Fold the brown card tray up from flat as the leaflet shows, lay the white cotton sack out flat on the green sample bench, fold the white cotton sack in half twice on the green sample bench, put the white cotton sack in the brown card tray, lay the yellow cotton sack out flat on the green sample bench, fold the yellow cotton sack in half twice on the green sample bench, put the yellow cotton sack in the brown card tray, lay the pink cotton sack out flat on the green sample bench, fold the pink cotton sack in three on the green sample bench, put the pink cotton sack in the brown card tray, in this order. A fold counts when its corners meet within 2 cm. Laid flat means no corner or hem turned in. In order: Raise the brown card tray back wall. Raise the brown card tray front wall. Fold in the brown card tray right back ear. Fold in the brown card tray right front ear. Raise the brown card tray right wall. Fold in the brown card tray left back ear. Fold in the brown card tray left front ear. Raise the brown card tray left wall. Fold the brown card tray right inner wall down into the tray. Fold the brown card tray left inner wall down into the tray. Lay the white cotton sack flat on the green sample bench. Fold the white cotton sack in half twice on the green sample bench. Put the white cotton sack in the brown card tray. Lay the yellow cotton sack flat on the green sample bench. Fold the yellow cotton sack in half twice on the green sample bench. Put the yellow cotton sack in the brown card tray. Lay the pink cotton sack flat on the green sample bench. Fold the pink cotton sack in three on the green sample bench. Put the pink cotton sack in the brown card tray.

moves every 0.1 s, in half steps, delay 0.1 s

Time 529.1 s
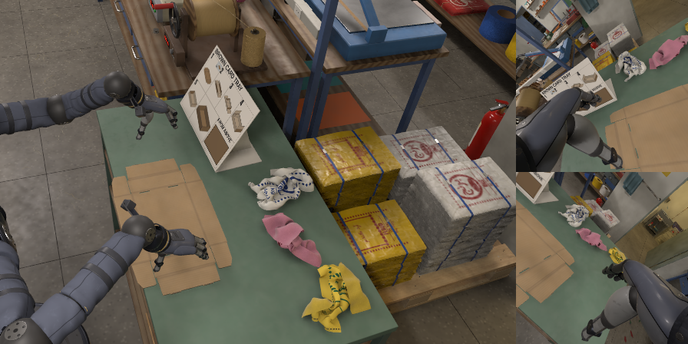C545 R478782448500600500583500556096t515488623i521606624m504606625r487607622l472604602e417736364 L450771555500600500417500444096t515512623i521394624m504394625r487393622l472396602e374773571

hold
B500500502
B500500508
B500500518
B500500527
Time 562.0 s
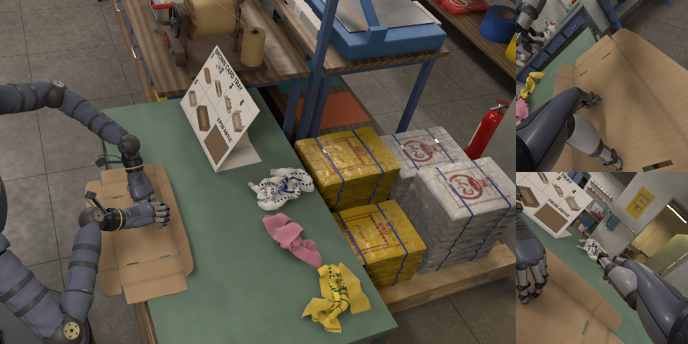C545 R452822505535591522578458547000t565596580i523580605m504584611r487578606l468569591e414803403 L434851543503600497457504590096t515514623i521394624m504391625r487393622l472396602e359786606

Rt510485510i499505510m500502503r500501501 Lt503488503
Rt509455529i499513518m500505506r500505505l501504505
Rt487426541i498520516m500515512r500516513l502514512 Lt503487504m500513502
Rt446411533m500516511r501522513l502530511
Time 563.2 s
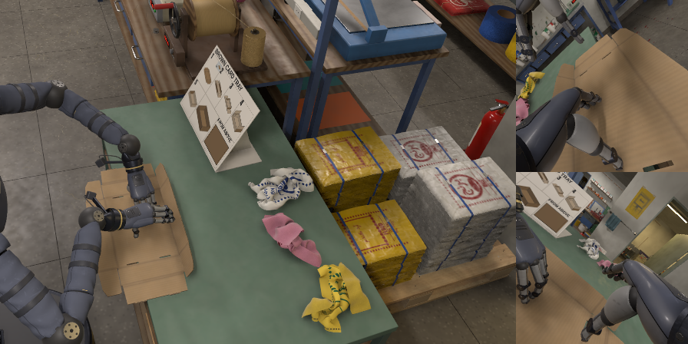C545 R452822505535591522578458547096t516488623i521606624m504606625r488607622l472605602e415803403 L434851543503600497457504590096t515513623i521394624m504392625r487393622l472396602e359786606

R446520496506502490500
R419526490510502484500 Lm500517502
R400532488511502481500 Lt502484504
R393532489512502480500e423544481 Lm500518502
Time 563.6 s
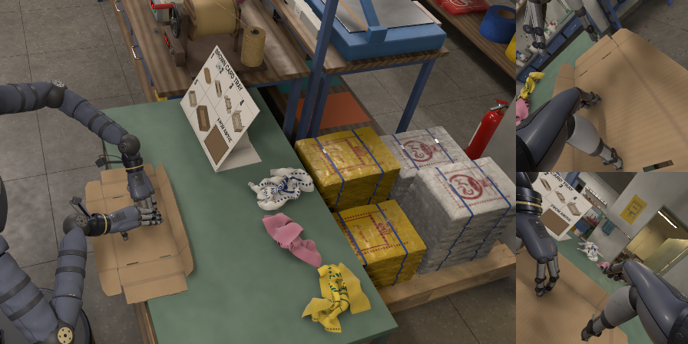C545 R441826504543587526574450544096t515488623i521606624m504606625r488607622l472605602e407808400 L434851543503600497457504590096t515513623i521394624m504392625r487393622l472396602e359786606

R393534489511502478500e424538483
R398536489511502478500e422534484
R413540493511500483500e431526488
R445550497508500489500e456516493 Lm500518503
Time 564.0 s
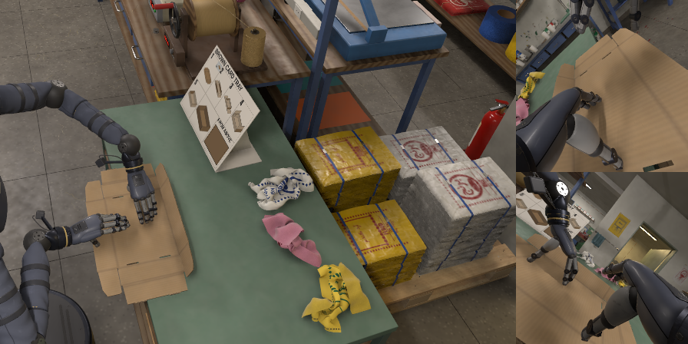C545 R418832501557576532566435538096t515488623i521606624m504606625r488607622l472605602e390817397 L434851543503600497457504590096t515513623i521394624m504393625r487393622l472396602e359786606

R476560501 Lt502483504
R499564503
R512554505500500500500
R524534508
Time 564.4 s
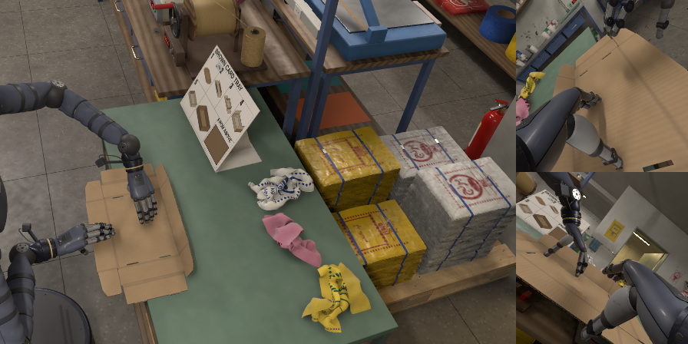C545 R410843501561571535562430535096t515488623i521606624m504606625r488607622l472605602e383819396 L434851543503600497457504590096t515513623i521394624m504393625r487393622l472396602e359786606

R531512511
R528492511
R520478508
R517470507
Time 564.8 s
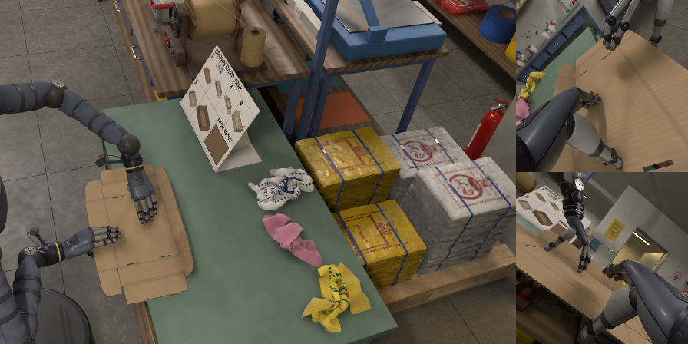C545 R414847503561571535562430535096t515488623i521606624m504606625r488607622l472605602e385820398 L434851543503600497457504590096t515513623i521394624m504393625r487393622l472396602e359786606

R519466506e517494503
R522466507t499505502e520494503
R526466511498500501500t499508503e519494506 Lt502483504m500518502
R531468513496500505500t499512504e523496511 Lt501483504
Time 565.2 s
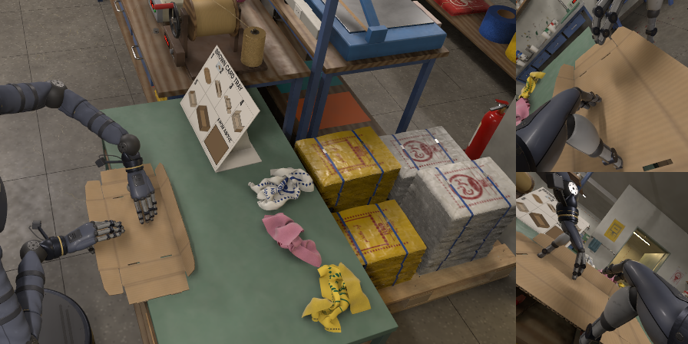C545 R417840503560572535562430535096t516479620i521606624m504606625r488607622l472605602e387819398 L434851543503600497456504590096t515512623i521394624m503393625r487393622l472396602e359786606

R537478515493500513500 Lm502518502
R538484517489500519500t500501500
R540488518487500522500t500497499
R540494518485500523500 Lm502517502
